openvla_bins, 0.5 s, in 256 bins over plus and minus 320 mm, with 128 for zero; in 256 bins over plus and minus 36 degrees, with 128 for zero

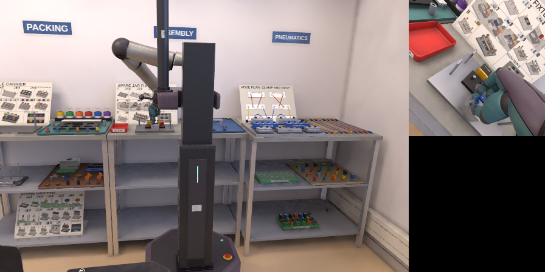R -319 -88 1895, -5 96 29, -40 -28 87, 1, tips 10 35 123, 16 58 125, 7 45 63, -10 43 56, -22 41 51. Base. Camera 472, 3 -97 -25

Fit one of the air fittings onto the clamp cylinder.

136 115 126 128 128 128 40 129 123 129 128 133 128 128 128 130 128 127 130 128 127 129 128 128 128
